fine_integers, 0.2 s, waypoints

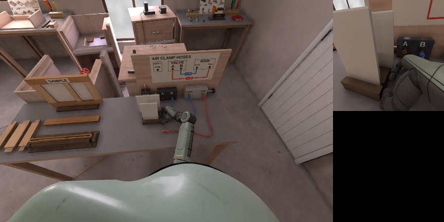R 536 323 808, -33 52 -79, 83 56 3, 15, tips 23 33 129, 23 80 131, 8 52 89, -13 49 80. Base. Head 28 53. Camera 95 35 1601, 53 28 -80, 47 -88 0
53568,32268,80787,-11796,-22423,-4400,1451,2341,3279,12883,2306,8037,13079,812,5243,8945,-1339,4870,7955,0,0,0,4949,9298

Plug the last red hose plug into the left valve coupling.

52539,33760,80780,-11773,-22413,-4409,1535,2235,3281,12882,2311,8064,13093,811,5264,8906,-1349,4859,7957,28,0,5,4945,9298
